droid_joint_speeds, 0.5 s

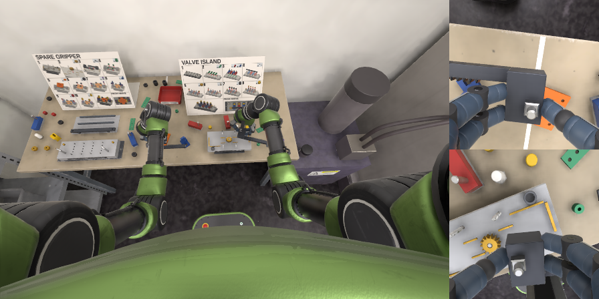R joints -4 8 89 38 -82 111, 537 -122 141, 0 1 -100, -30 -95 -1, 27, tips 0 -21 144, 12 23 146, -12 23 146. L joints -2 7 91 -41 -97 -93, 508 275 145, 1 1 -100, 0 100 1, 27, tips 0 22 144, 12 -22 147, -12 -22 147. Torso joints 844. Base. Head -4 67. Camera 91 -9 965, 39 -3 -92, -7 -100 0

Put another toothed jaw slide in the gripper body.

[0.01, 0.00, 0.00, 0.00, 0.00, -0.01, 0.90, 0.000, 0.000, 0.000, 0.000, 0.000, 0.000, 0.000, 0.000, 0.000, -0.01, 0.00, 0.01, 0.00, -0.01, 0.00, 0.90, 0.000, 0.000, 0.000, 0.000, 0.000, 0.000, 0.000, 0.000, 0.000, 0.000, -0.023, -0.033, -0.020, 0.00, 0.00]
